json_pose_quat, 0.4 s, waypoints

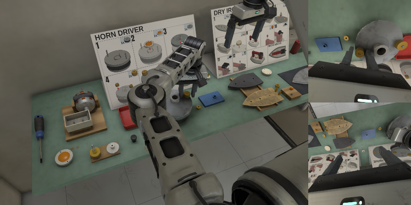R 506 -229 271, 0 0 -100, 0 100 0, 110. L 515 -39 81, 0 0 -100, 36 93 0, 37. Base. Camera 37 322 677, 61 -28 -74, -43 -90 -1
{"right": {"position": [0.506, -0.229, 0.271], "rotation": [0.000, 0.000, 1.000, 0.000], "gripper": 0.110}, "left": {"position": [0.515, -0.039, 0.081], "rotation": [0.002, 0.181, 0.983, -0.001], "gripper": 0.037}, "base": [0.000, 0.000, 0.000]}

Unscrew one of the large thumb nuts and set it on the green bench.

{"left": {"rotation": [0.001, 0.621, 0.784, -0.003]}}
